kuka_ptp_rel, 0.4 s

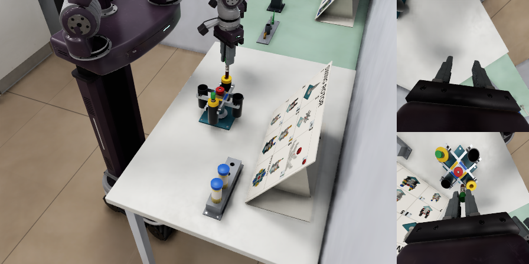R joints -41 27 28 84 -1 41 -26, 386 88 234, 1 -1 -100, -92 39 -1, 16. L joints 34 9 40 120 1 11 12, 271 332 183, 0 0 -100, -73 68 0, 47. Torso joints 828. Base. Camera 858 -773 920, -39 56 -73, 84 55 -3

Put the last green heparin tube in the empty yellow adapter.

R: PTP_REL {A1 -3.49, A2 2.53, A3 0.59, A4 -1.46, A5 0.02, A6 -1.71, A7 3.47}
R: GRIP(9.3)
L: PTP_REL {A1 -0.04, A2 -0.13, A3 0.04, A4 0.15, A5 0.00, A6 -0.09, A7 0.04}
